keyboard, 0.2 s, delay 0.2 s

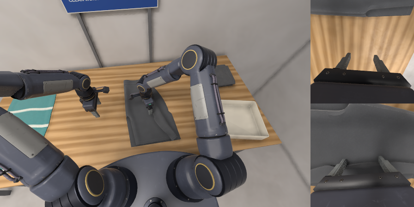R -52 758 452, 0 100 0, -42 0 91, 99. L -309 646 367, 0 100 -1, 13 -1 -99, 71. Base. Head -8 58. Camera 778, 0 85 53, 100 0 0

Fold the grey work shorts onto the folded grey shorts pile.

R> d9 w4
